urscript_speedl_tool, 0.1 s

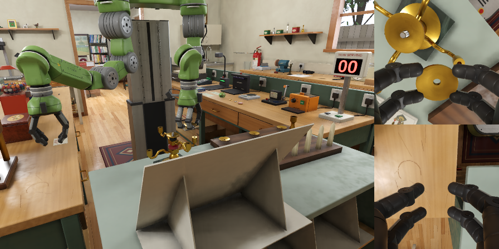R -461 291 712, 0 100 0, 89 0 45, 29, tips 18 -23 147, 18 22 147, -18 22 147, -18 -22 147. L 4 298 811, 1 100 1, 38 -2 93, 32, tips 18 24 130, 18 -23 129, -18 -23 130, -18 24 130. Base. Camera 1321, -1 33 94, 100 2 0

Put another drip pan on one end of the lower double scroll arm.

speedl(in_tool([0.000, 0.000, 0.000, 0.00, 0.00, 0.00]), a=5) # right
rq_move(195) # right
set_thumb([0.000, 0.000, 0.000]) # right
set_index([0.000, 0.000, 0.000]) # right
set_middle([0.000, 0.000, 0.000]) # right
set_ring([0.000, 0.000, 0.000]) # right
speedl(in_tool([0.146, -0.188, -0.006, 0.01, -0.02, -0.03]), a=5) # left
rq_move(221) # left
set_thumb([0.000, 0.000, 0.000]) # left
set_index([0.000, 0.000, 0.000]) # left
set_middle([0.000, 0.000, 0.000]) # left
set_ring([0.000, 0.000, 0.000]) # left
set_base([0.000, 0.000, 0.00])
